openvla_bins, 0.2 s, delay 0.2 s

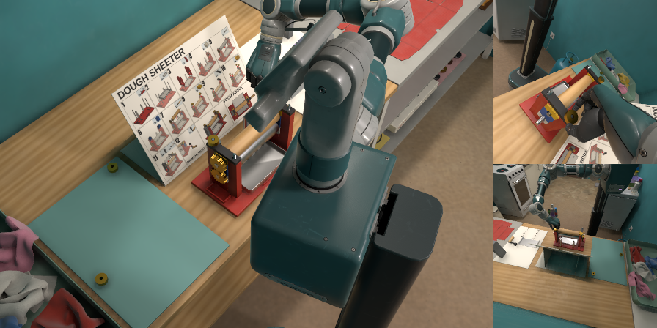R 57 -197 1436, 0 60 80, -35 75 -57, 15, tips 14 26 124, 16 66 124, 6 45 70, -10 42 62, -22 41 56. Base. Camera 1220, 0 -60 -80

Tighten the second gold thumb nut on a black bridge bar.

128 128 128 128 128 128 40 119 132 128 136 125 128 128 128 128 128 128 128 128 128 128 128 128 128
